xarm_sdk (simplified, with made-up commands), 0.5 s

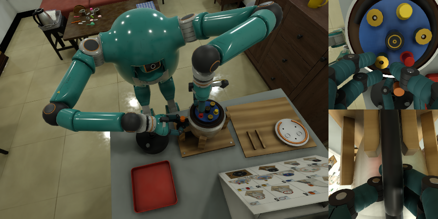R 486 97 132, 1 84 -54, -100 1 0, 0, tips 0 7 140, 12 3 143, -12 1 143. L 460 161 235, -6 1 -100, 98 -18 -6, 11, tips 0 16 145, 12 -17 147, -12 -8 146. Base. Camera 798 19 784, -54 1 -84, 19 97 -11
right.set_servo_cartesian([485.6, 97.3, 131.6, -179.7, 57.2, -90.5])
right.set_gripper_position(0)
right.move_thumb(0.0, 7.5, 140.0)
right.move_index(11.5, 3.3, 142.8)
right.move_middle(-11.5, 1.5, 142.9)
left.set_servo_cartesian([459.6, 161.3, 235.0, -176.6, 0.0, 79.5])
left.set_gripper_position(76)
left.move_thumb(0.0, 16.2, 144.8)
left.move_index(11.5, -16.7, 146.5)
left.move_middle(-11.5, -7.5, 145.6)
base.move(0.0, 0.0, 0.0)

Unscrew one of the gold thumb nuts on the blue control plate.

right.set_servo_cartesian([486.3, 94.2, 131.8, -179.7, 57.3, -90.5])
right.move_thumb(0.0, 33.3, 117.0)
right.move_index(11.5, -17.9, 130.2)
right.move_middle(-11.5, -19.9, 130.1)
left.set_servo_cartesian([458.9, 160.6, 238.7, -177.8, 0.4, 16.3])
left.set_gripper_position(38)
left.move_thumb(0.0, 14.4, 145.4)
left.move_index(11.5, -13.7, 146.5)
left.move_middle(-11.5, -4.3, 146.5)
base.move(-0.1, 0.0, 0.0)
